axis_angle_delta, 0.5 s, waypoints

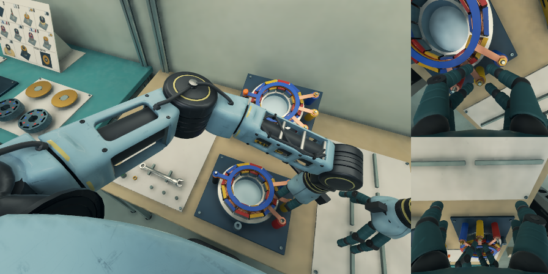R 351 -291 987, 0 26 -97, -100 1 0, 112, tips 19 -66 132, 19 66 131, -19 66 131, -19 -66 131. L 362 -136 982, 5 7 -100, 82 -58 0, 20, tips 19 18 131, 19 -18 131, -19 -18 131, -19 18 131. Base. Camera 119 23 1530, 51 21 -83, 38 -93 0

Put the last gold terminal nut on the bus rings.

right position: 0.0 0.0 0.0; thumb: 0.0 0.0 0.0; index: 0.0 0.0 0.0; middle: 0.0 0.0 0.0; ring: 0.0 -0.1 0.0
left position: -1.1 1.1 3.1; rotation: 0.11 -0.04 0.99 33.5; gripper: 2.0; thumb: 0.0 0.0 0.0; index: 0.0 0.0 0.0; middle: 0.0 0.0 0.0; ring: 0.0 0.0 0.0
base: 0.0 0.0 0.0
